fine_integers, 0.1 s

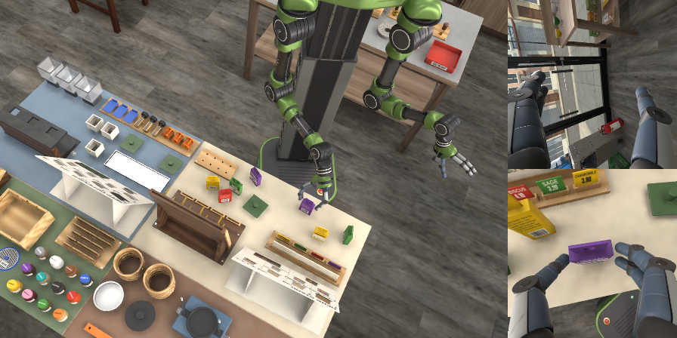R 514 -72 874, 50 -37 -79, -59 -81 0, 65, tips 0 -42 145, 12 40 146, -12 41 146. L 443 523 1060, 67 56 -50, -38 -32 -87, 126, tips 0 75 145, 12 -74 147, -12 -74 147. Base. Camera 1331 -444 2602, -49 6 -87, -1 100 8
51376,-7245,87390,26533,-8633,9126,6527,0,-4175,14532,1151,4043,14635,-1152,4081,14629,44313,52342,105988,-19319,9055,-5240,12610,0,7518,14543,1152,-7406,14654,-1151,-7406,14654,0,0,0

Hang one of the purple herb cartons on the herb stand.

51401,-7257,87355,26537,-8636,9129,6015,0,-3775,14532,1151,3643,14636,-1152,3681,14629,44318,52364,105972,-19312,9054,-5237,12610,0,7519,14542,1152,-7410,14652,-1151,-7410,14652,2,-2,0
